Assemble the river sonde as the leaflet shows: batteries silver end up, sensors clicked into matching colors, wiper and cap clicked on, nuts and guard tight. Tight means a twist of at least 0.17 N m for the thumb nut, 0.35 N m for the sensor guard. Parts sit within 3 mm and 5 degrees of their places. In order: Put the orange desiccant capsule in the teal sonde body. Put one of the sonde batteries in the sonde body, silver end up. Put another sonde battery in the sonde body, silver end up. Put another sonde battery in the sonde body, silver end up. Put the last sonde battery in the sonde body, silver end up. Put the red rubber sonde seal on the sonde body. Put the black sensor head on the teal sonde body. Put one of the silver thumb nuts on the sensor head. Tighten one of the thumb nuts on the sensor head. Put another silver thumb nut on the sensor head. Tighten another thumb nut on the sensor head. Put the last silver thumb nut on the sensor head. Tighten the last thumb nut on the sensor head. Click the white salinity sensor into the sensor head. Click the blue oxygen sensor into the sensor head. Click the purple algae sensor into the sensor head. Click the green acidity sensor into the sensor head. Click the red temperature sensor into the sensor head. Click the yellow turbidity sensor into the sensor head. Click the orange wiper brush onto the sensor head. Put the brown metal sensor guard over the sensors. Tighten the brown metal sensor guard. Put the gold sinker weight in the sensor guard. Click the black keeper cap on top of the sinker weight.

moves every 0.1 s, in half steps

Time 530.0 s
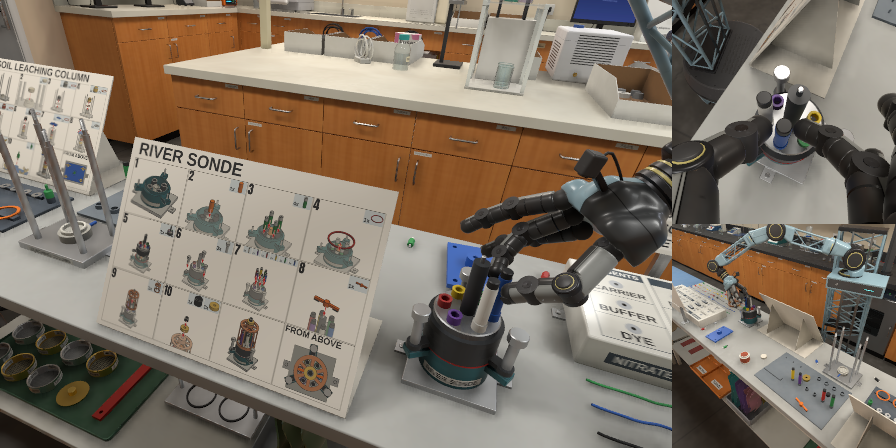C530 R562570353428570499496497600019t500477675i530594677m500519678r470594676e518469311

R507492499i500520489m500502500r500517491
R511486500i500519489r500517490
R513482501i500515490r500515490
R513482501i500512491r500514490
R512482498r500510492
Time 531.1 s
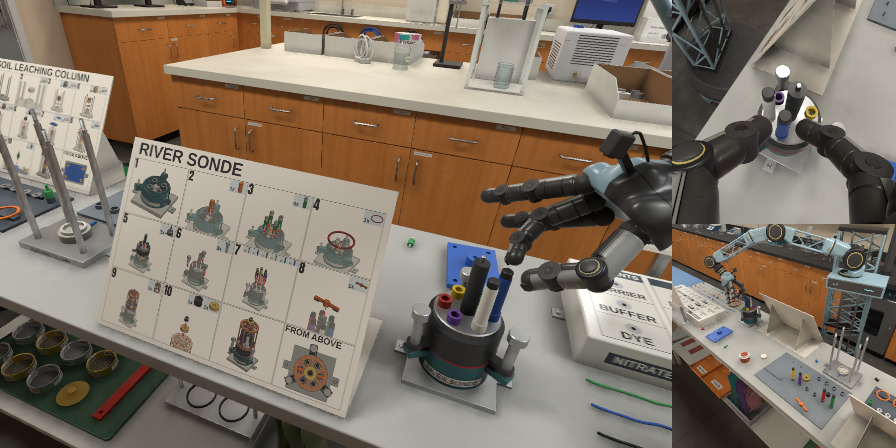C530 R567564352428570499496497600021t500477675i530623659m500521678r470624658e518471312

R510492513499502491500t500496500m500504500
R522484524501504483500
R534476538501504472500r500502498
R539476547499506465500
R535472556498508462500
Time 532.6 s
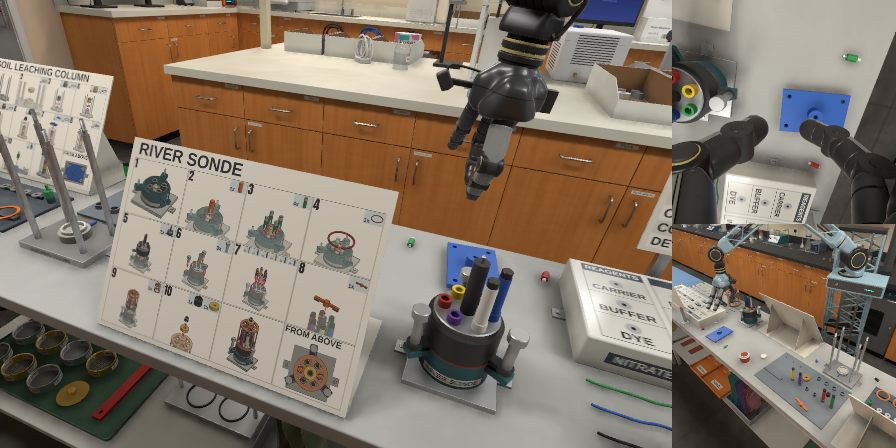C530 R559557400492600502521500598029t500473675i530623659m500525678r470623659e486431337

R411504558499508491500
R409506553499508493500
R407508552498506495500
R407510552499506497500
R406510550499506497500
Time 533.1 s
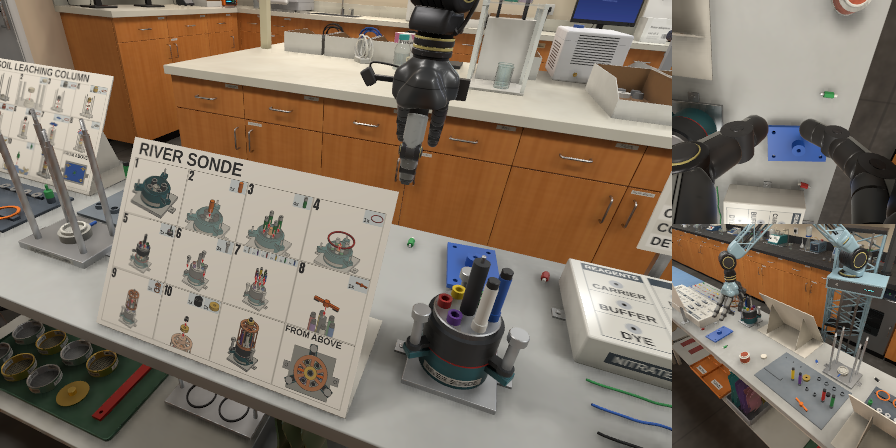C530 R538559413497600501527500596029t500473675i530623659m500525678r470623659e471423346

R406510548499506497500
R406508550499504497500
R407512546498504499500
R408516544498504499500
R407516541
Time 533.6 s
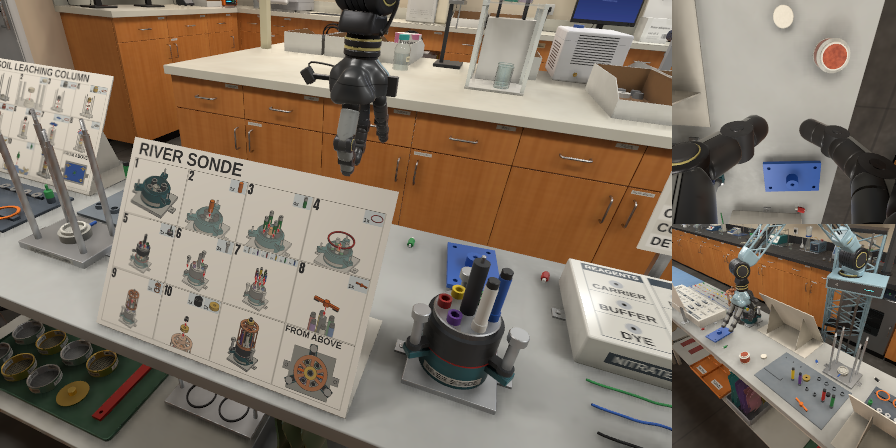C530 R512562427500600500532500595029t500473675i530623659m500525678r470623659e457420354

R405514541501502498500
R405514541
R404516538500502500500
R404516538
R403518535
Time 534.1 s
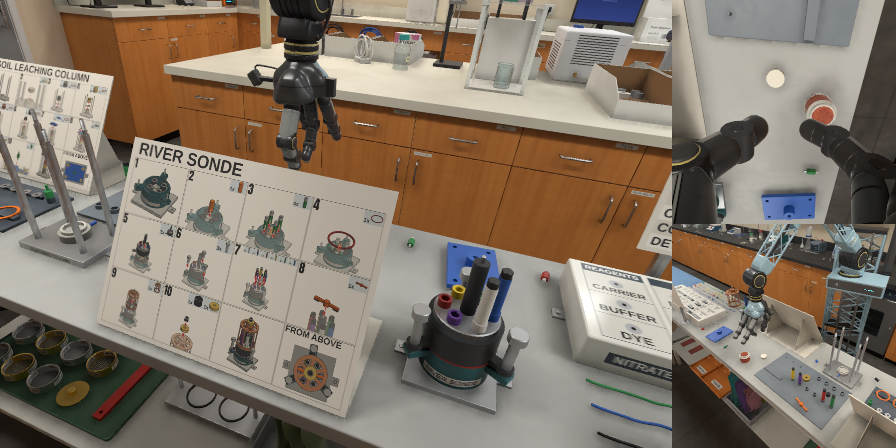C530 R487566437501600500534500594029t500473675i530623659m500525678r470623659e444420362

R401516535
R402516537
R402516537500502500500
R403518535
R403518535
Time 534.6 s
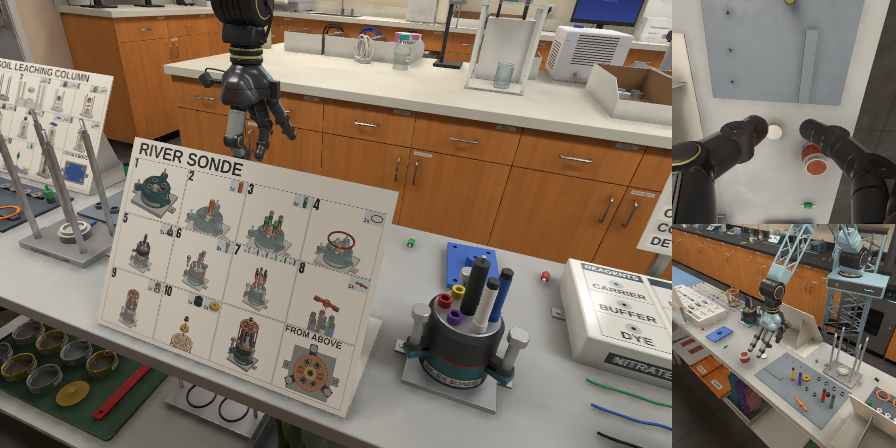C530 R461571447501600500535500594029t500473675i530623659m500525678r470623659e431421369

R403518535
R402518537
R404518538502502501500
R407520535
R413524531
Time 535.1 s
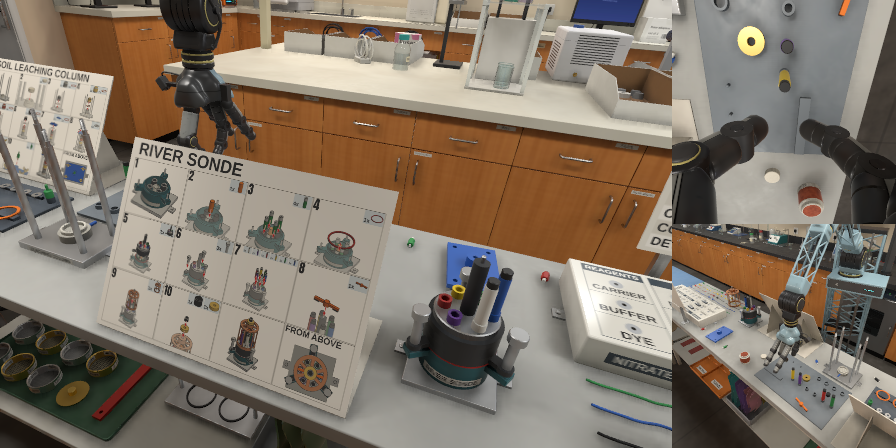C530 R436576457501600500536500593029t500473675i530623659m500525678r470623659e418425375

R428532527
R448538522
R464542513
R474540511
R485536505
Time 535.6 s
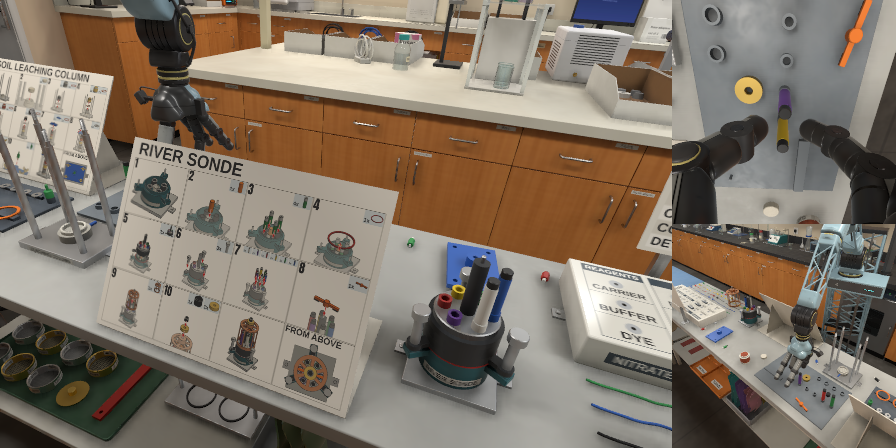C530 R423584461500600500536500593029t500473675i530623659m500525678r470623659e411433382

R495532502
R500532500
R500530500
R500524500
R501516498
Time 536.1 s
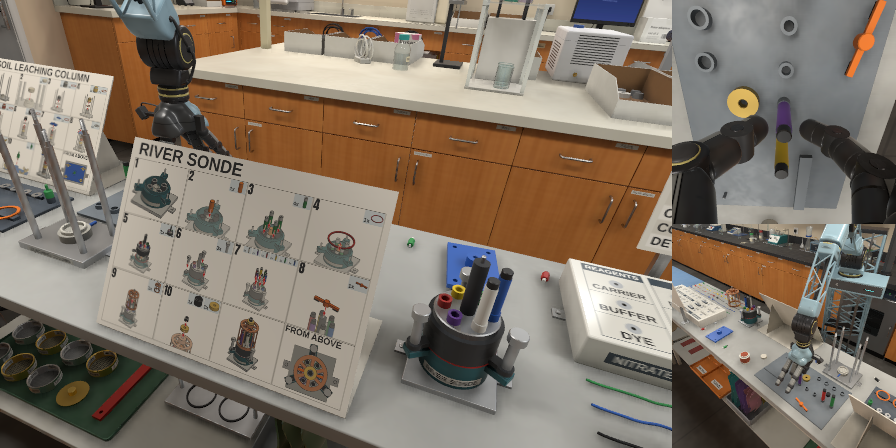C530 R422594462500600500536500593029t500473675i530623659m500525678r470623659e411438385

R501508498
hold
hold
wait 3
R502498501
hold
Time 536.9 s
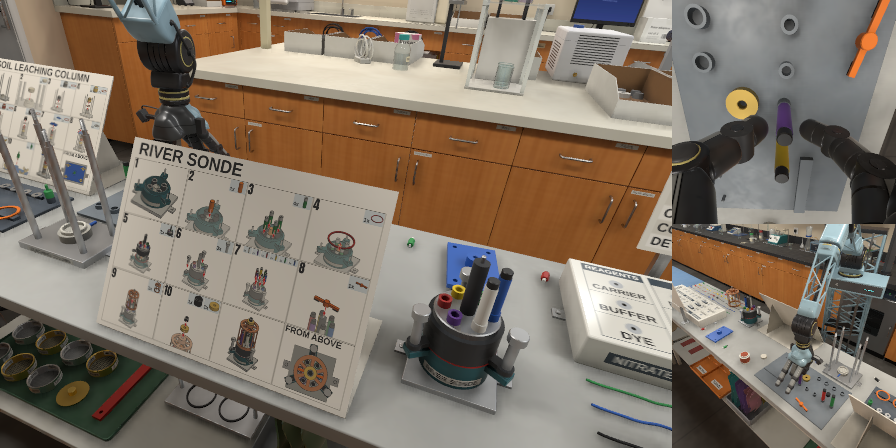C530 R422594462500600500536500593029t500473675i530623659m500525678r470623659e411438385

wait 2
Rt500502500i500502498m500497500r500502498
R500502500t500504500m500496500
Rm500496500
Rt500501500i500502498m500497499
Rt500508497i500499500m500486495r500499500
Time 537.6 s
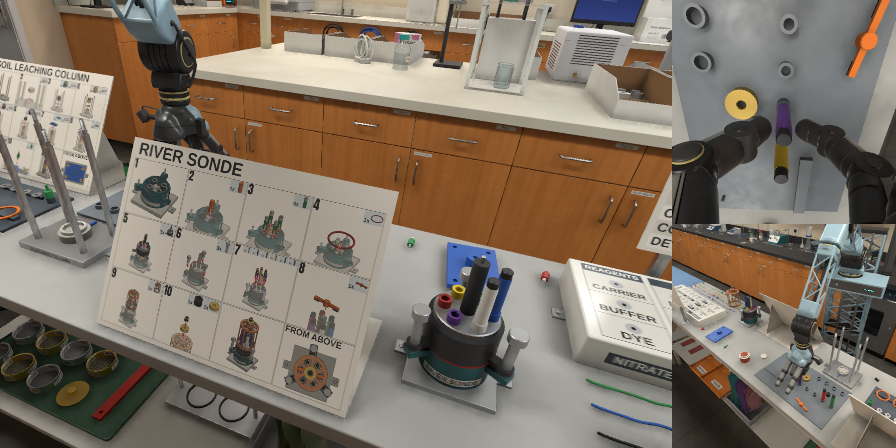C530 R422595462500600500536500593021t500476675i530622660m500520677r470622660e411439386

Rt500501501i500503497m500499501r500503497
Rt500504499i500502498m500494499r500502498
Rt500507498i500499501m500490496r500499501
Rt500507498i500494504m500491497r500494504
Rt500504499i500493505m500496499r500493506
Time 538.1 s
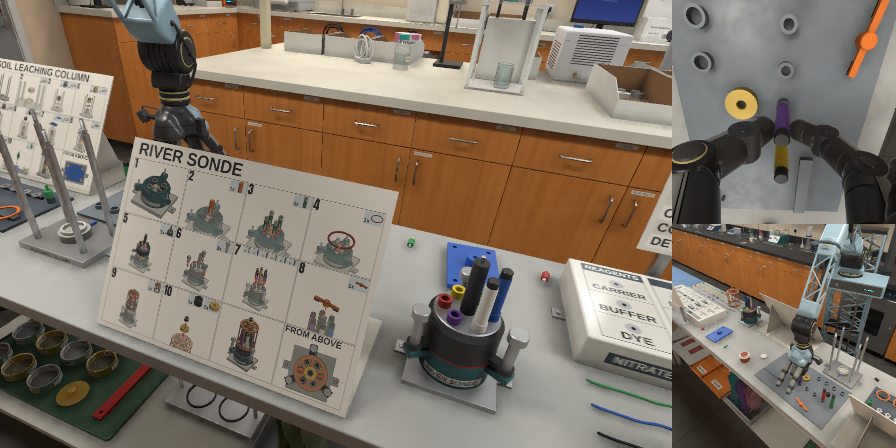C530 R422595462500600500536500593012t500480675i530617664m500515676r470617664e411439386

Rt500502500i500494504m500498500r500494504
Rt500501500i500493504m500499500r500494504
Rt500500501i500496502m500500501r500497502
Rt500503499i500499500m500496498r500499500
Rt500507498i500499501m500490496r500499501
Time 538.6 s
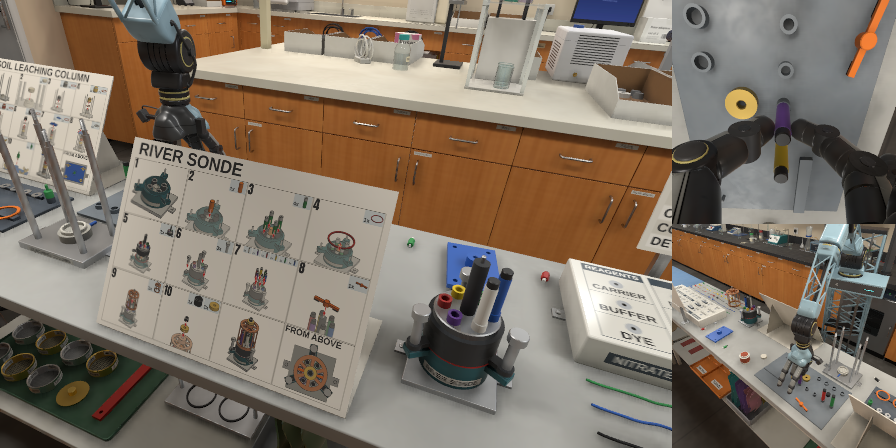C530 R422595462500600500536499593013t500479675i530608669m500516677r470609669e411438385

Rt500510496i500495503m500486494r500495503
Ri500492505r500493504
Rt500510497i500492504m500486495r500495503
Ri500493504r500494503
Ri500494503r500495503
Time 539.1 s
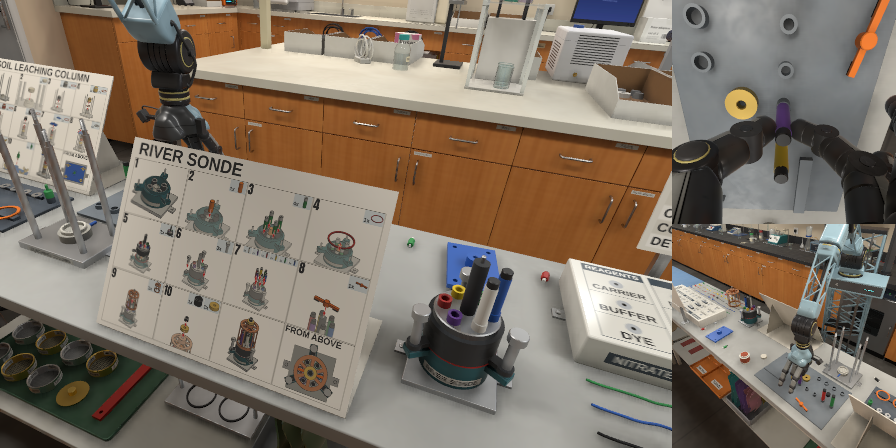C530 R422595462500600500536499593011t500481675i530599674m500515677r470602673e411439386

Rm500485494
Ri500497501r500496501
R503498499r500498500
R503494499r500498501
R502488501r500498501
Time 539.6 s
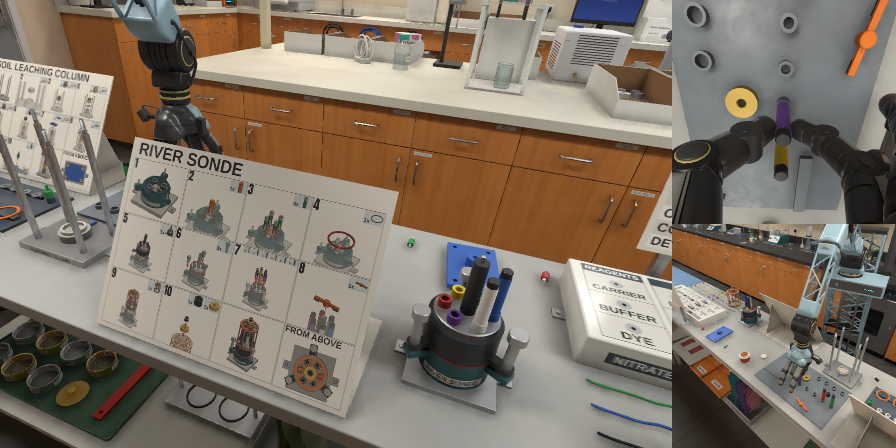C530 R422594462500600500536499593011t500481675i530595676m500515677r470597675e411438385

R500480500
R500468500
R500452500
R500438500
R498430499
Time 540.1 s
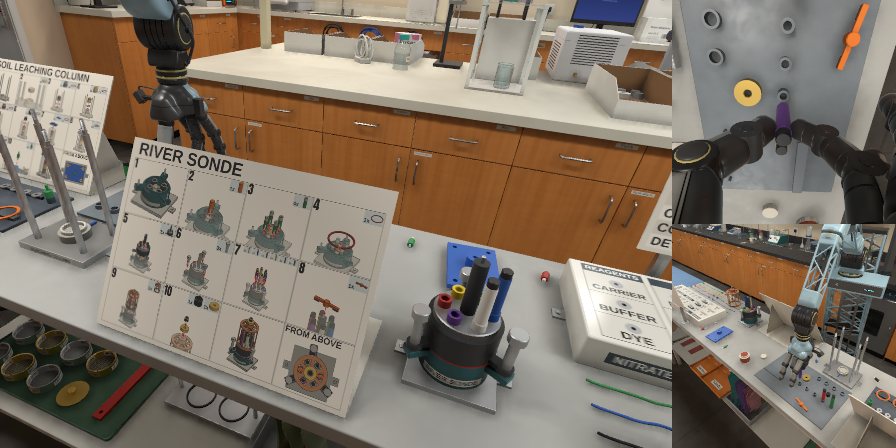C530 R422582462500600501536499593011t500481675i530595676m500515677r470595676e411432381

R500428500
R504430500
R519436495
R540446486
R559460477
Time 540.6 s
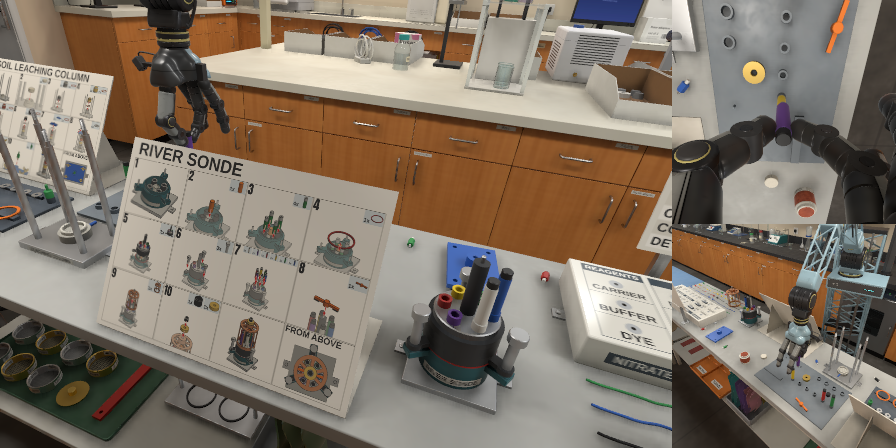C530 R426567461501600501536499593011t500481675i530595676m500515677r470595676e412422373

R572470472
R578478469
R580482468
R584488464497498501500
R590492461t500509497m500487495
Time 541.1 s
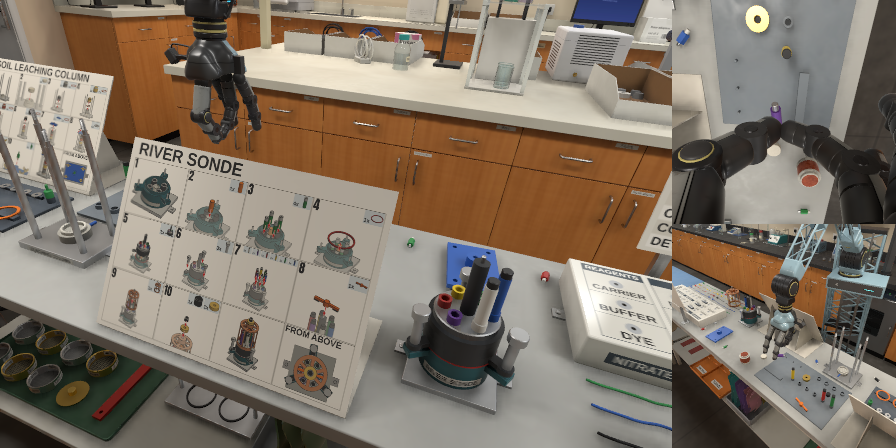C530 R448561451500600500535500594000t500486674i530595676m500506673r470595676e422417367

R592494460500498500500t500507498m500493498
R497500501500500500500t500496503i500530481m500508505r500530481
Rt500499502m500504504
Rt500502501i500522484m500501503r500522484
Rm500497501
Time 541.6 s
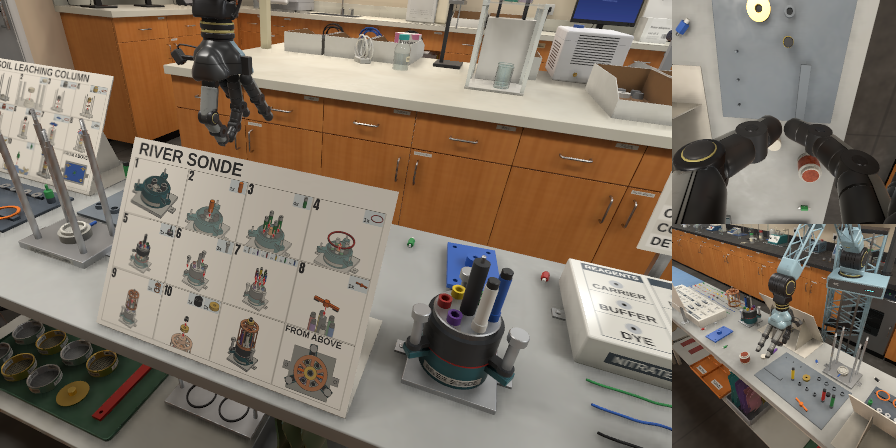C530 R450561451500600500534500594000t500486675i530623658m500510678r470622659e425417366

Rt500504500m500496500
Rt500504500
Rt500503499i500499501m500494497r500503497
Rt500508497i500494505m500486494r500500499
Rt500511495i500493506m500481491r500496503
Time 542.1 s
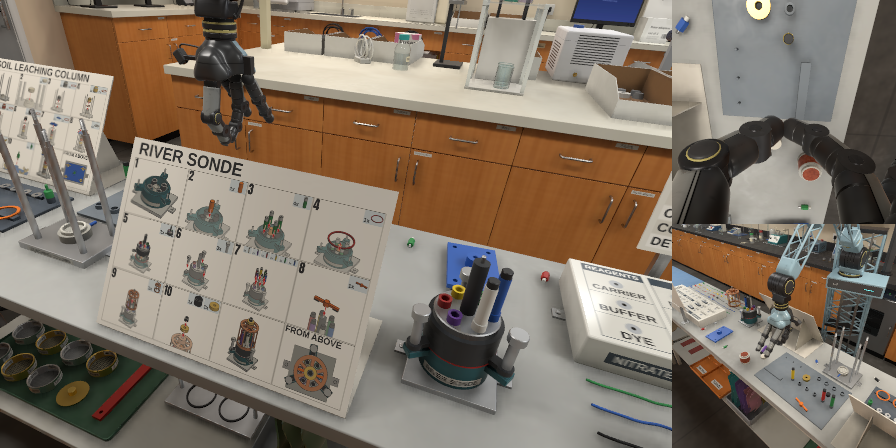C530 R451561451500600500535500594000t500489676i530621660m500507678r470617664e425417366

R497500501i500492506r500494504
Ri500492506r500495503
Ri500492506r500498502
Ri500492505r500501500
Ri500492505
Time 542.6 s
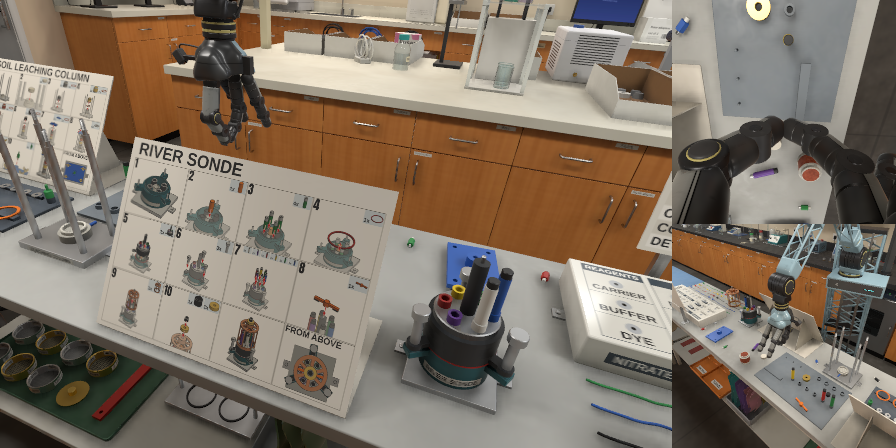C530 R450561451500600500535500594000t500489676i530609669m500507678r470609670e425417366

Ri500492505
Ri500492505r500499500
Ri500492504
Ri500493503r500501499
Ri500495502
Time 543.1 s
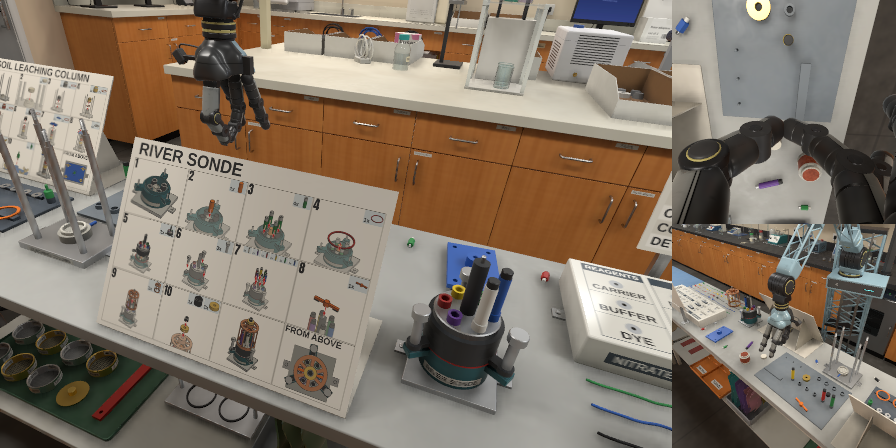C530 R450561451500600500535500594000t500489676i530598675m500507678r470602674e425417366

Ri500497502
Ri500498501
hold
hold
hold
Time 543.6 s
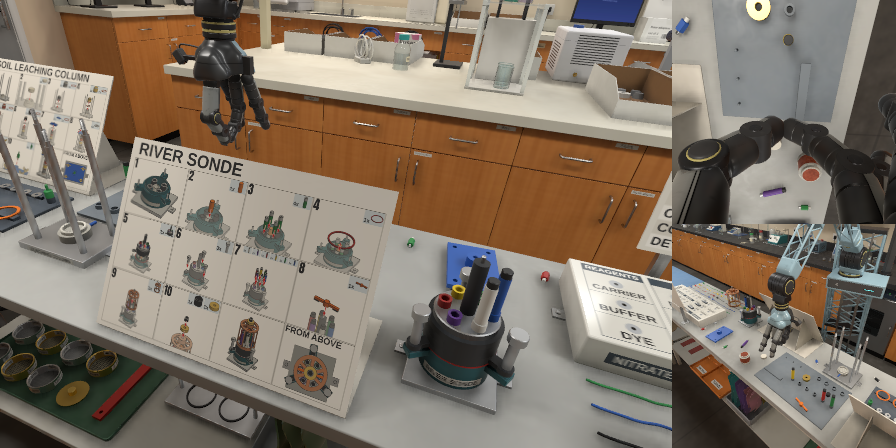C530 R450561451500600500535500594000t500489676i530594676m500507678r470603674e425417366

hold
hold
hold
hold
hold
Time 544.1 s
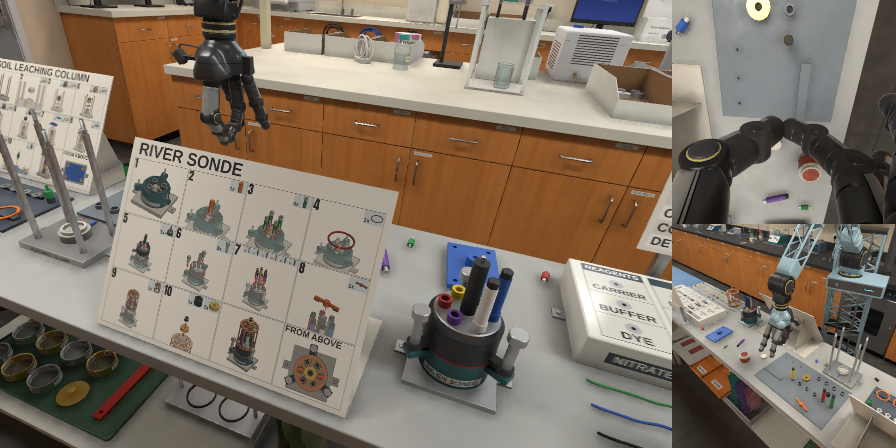C530 R450561451500600500535500594000t500489676i530594676m500507678r470603674e425417366

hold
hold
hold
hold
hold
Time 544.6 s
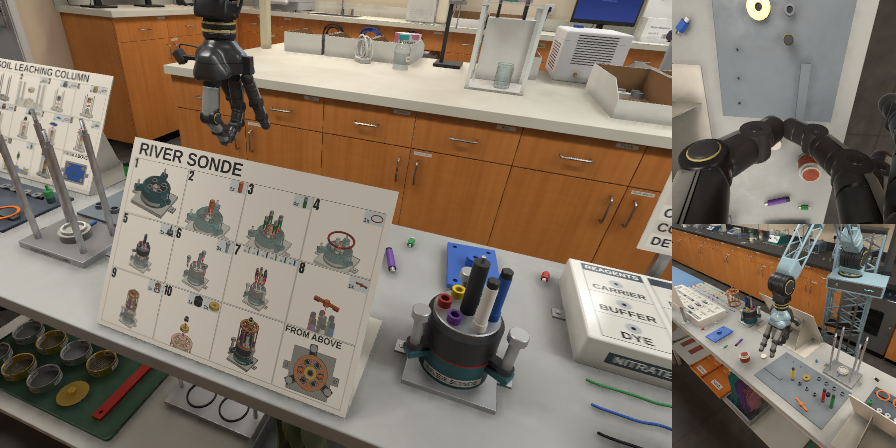C530 R450561451500600500535500594000t500489676i530594676m500507678r470603674e425417366

hold
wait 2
Rt500506498i500502499m500487495r500503498
Rt500488505i500510495m500510504r500509494
Rt500455509i500520489m500543508r500516489
Rt500436505i500521487m500563505
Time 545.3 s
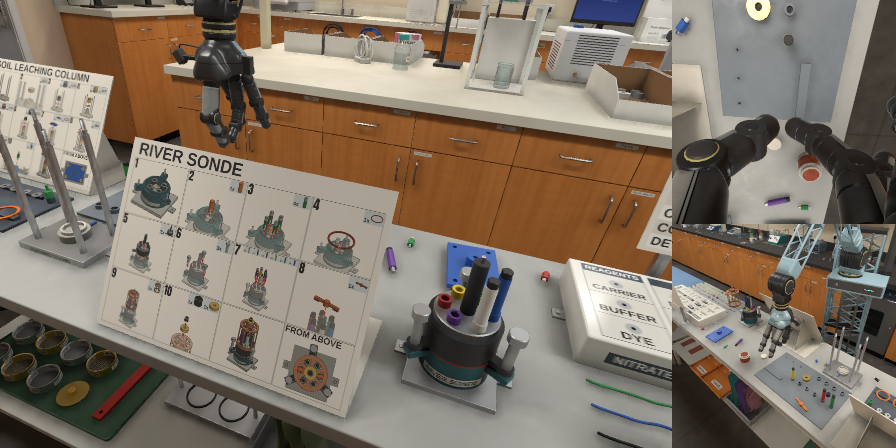C530 R450561451500600500535500594005t500483678i530601673m500511680r470605672e425417366

Rt500435496i500516489m500566497r500517486
Rt500459493i500512490m500543493r500510491
Rt500477493m500525493r500508493
Rt500488496i500505496r500503497
Rt500492497r500505496
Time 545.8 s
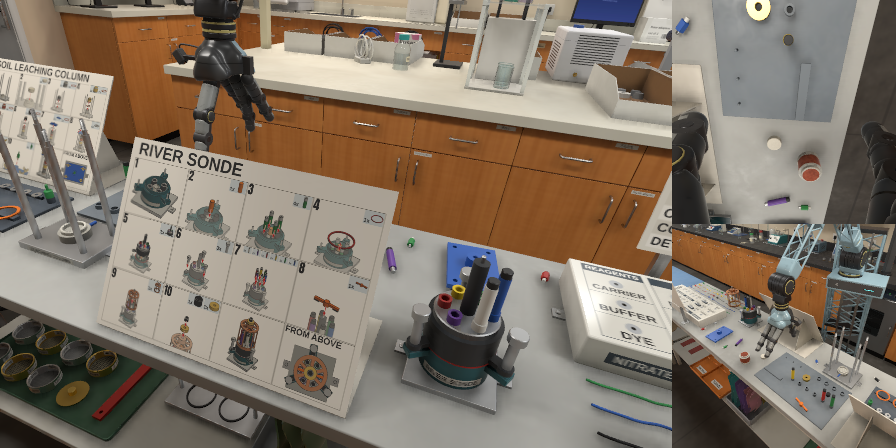C530 R450561451500600500535500594150t500414678i530623658m500588679r470621660e425417366

R508502497500496500500t500499498m500498499
R525504491500488500500t500504499m500493500
R543510485500478500500t500508499m500491500
R558514481500468500500t500509499m500490499
R568516478500464500500t500510500m500490500
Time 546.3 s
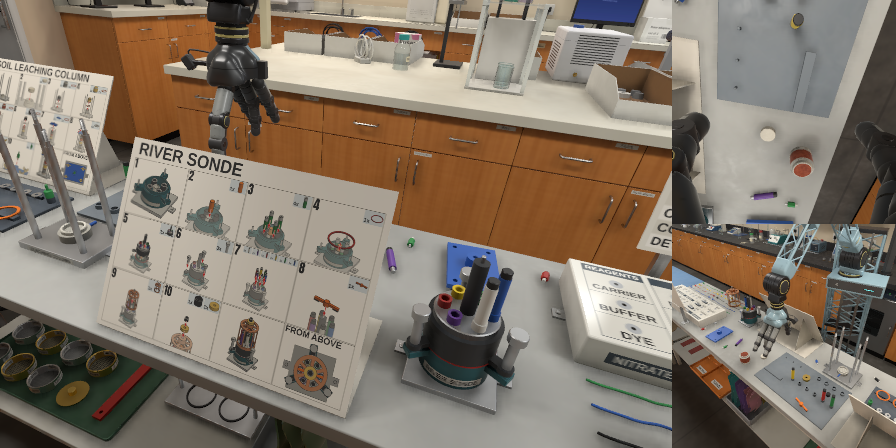C530 R458563448500600500520500598138t500418676i530625657m500579678r470624657e431418365

R571514475500464500500t500508500m500490500
R571516475500462500500t500507500m500490500
R569516475500462500500t500506500m500489500
R570518477500464500500t500506500m500489500
R571516475500464500500t500507499m500489500
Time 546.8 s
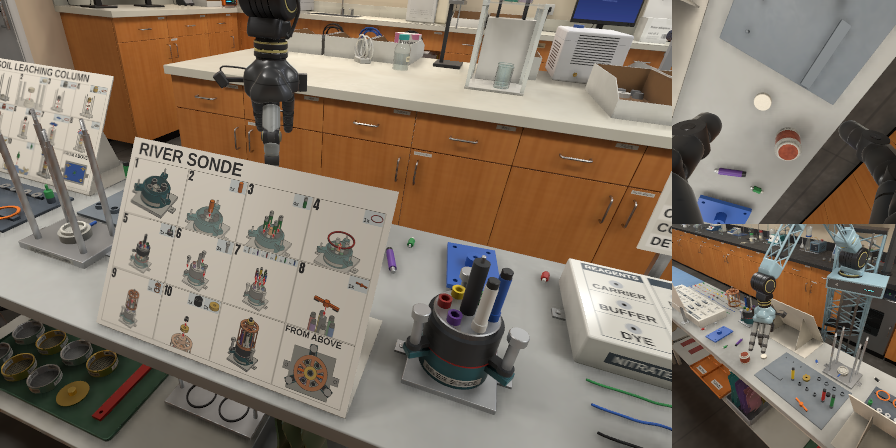C530 R477567442500600500486500599111t500429677i530625657m500563678r470624657e445420362

R569516475500464500500t500508499m500489500
R568516476502464501500t500508500m500489500
R568518478502464501500t500509500m500489497
R568518478500462500500t500509500m500489492
R565520479501462498500t500509500m500489488
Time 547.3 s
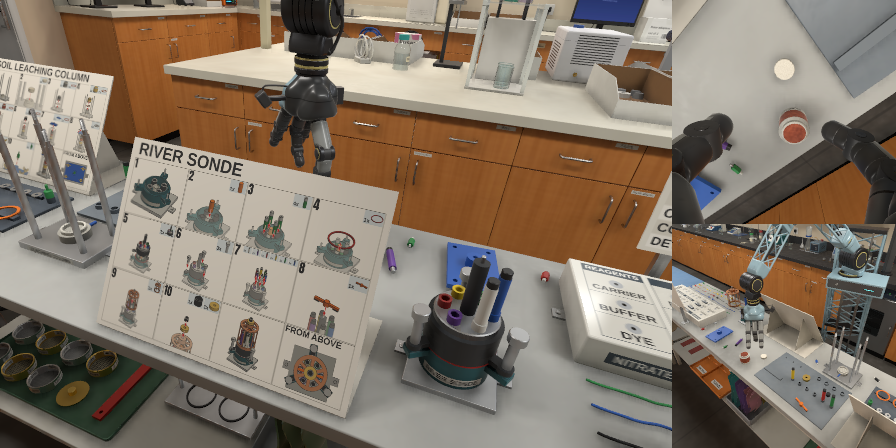C530 R493571436500600500456500590084t500439676i530625657m500547676r470624657e460425357

R562522482501464498500t500509500m500490486
R560522481500464500500t500509499m500490490
R555522482500464500500t500510495m500490495
R553524481500464500500t500511489m500490498
R552524485500464500500t500511485m500494499
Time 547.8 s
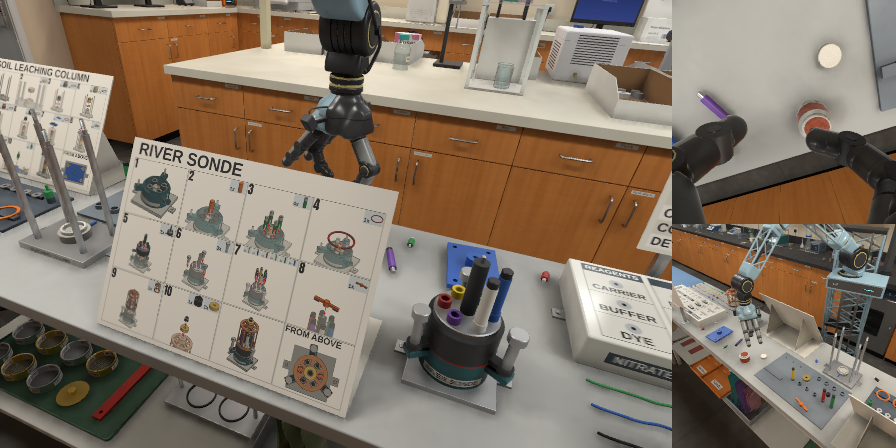C530 R510578431500600500426500568049t500455671i530625657m500528660r470624657e472431353

R552526485500462500500t500510487m500496500
R548528488503462499500t500509492
R547528487503464499500t500508497m500499500
R547526487501464498500t500506500
R547528487500464500500t500505501
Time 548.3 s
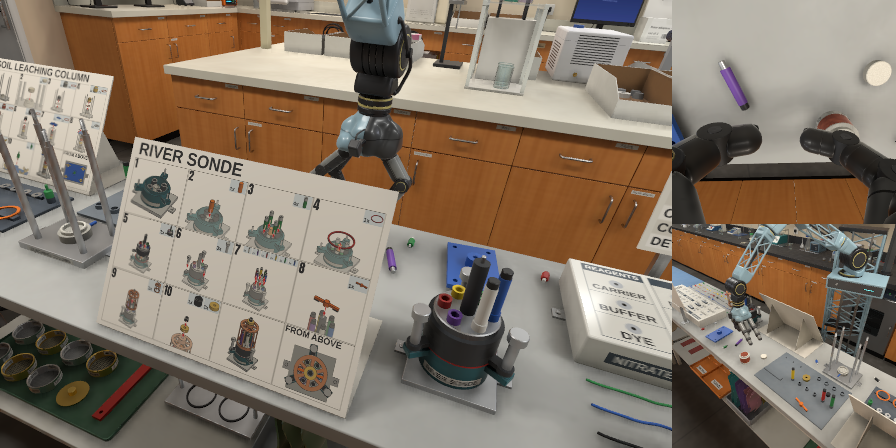C530 R523585427500600500408500538031t500470658i530625657m500524660r470624657e483440349

R546528489500462500500t500504500
R547532487500464500500
R542534487501464498500
R538538488501470498500
R527540492500480500500
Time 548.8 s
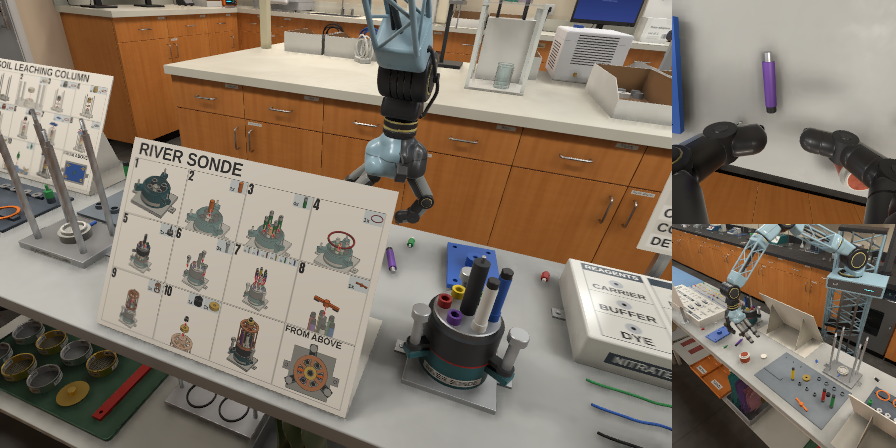C530 R533592424500600500400500509028t500473658i530625657m500524660r470624657e493450346

R517538496500490500500
R507536499501494498500
R503532499
R501534498
R503530499
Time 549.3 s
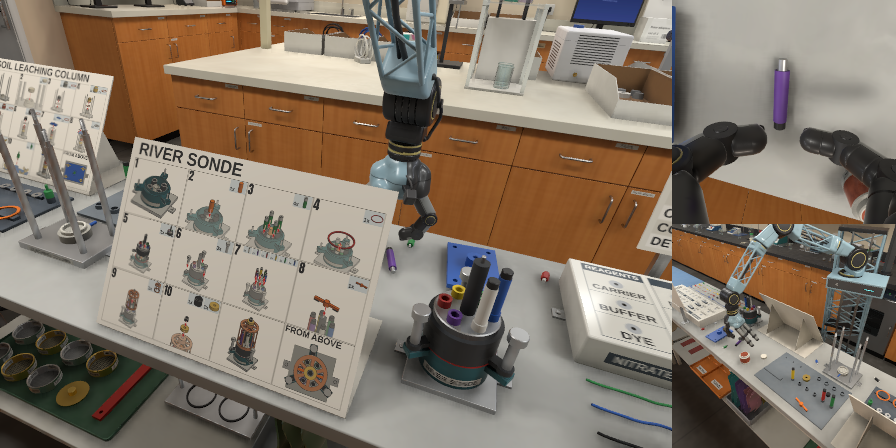C530 R537603423500600500400500501027t500473658i530625657m500524660r470624657e496457347

R503522499
R500512500
hold
hold
hold
R501502498
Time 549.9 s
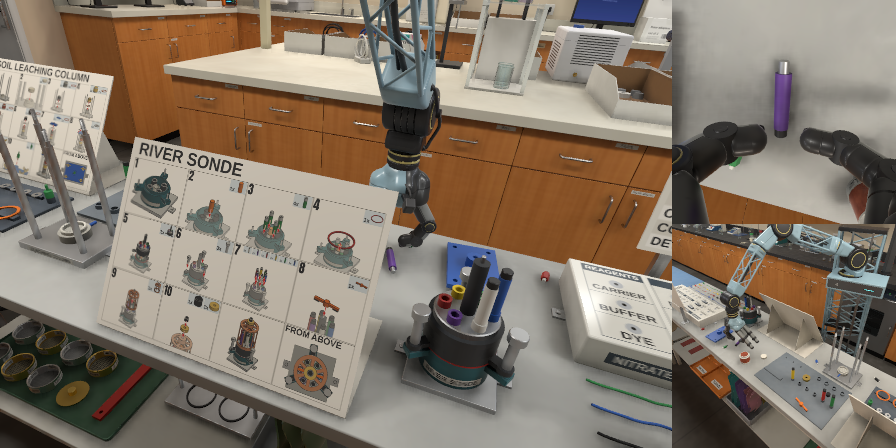C530 R537606423500600500400500501027t500473658i530625657m500524660r470624657e497459348

R501506498
R500510500
R500510500
R500512500
R500512500
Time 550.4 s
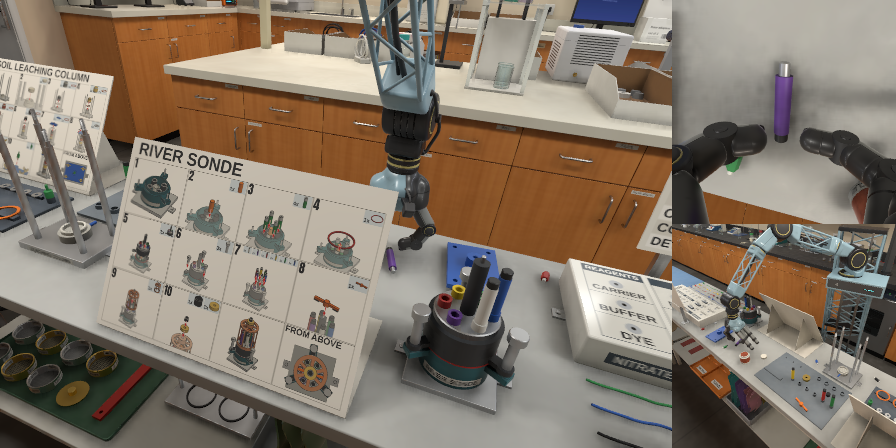C530 R537608423500600500400500501027t500473658i530625657m500524660r470624657e497461348

R500512500
R500510500
R500510500
R500510500
R500510500
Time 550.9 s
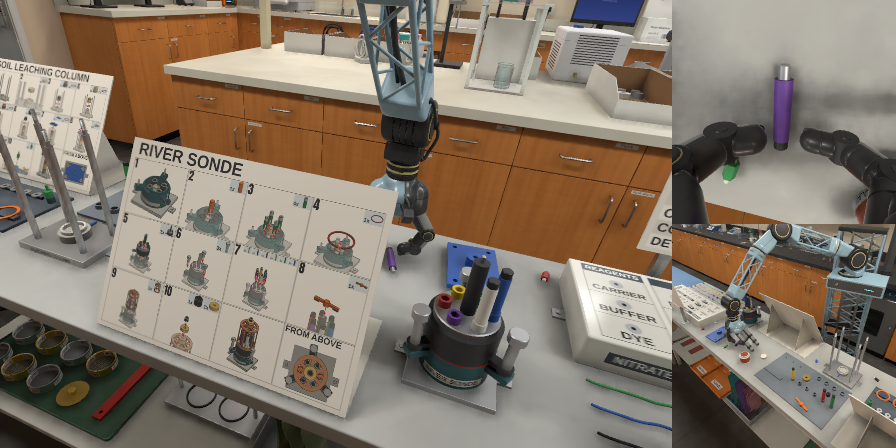C530 R537611423500600500400500501027t500473658i530625657m500524660r470624657e497463349

R500506500
R500506500
R500506500
R500506500
R500504500
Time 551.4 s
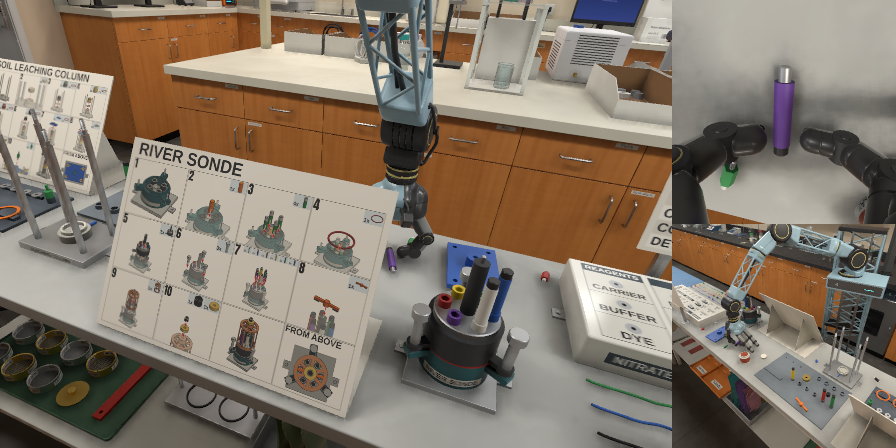C530 R537614423500600500400500501027t500473658i530625657m500524660r470624657e498464349

R500504500
R500506500
R500506500
R500506500
R500500500
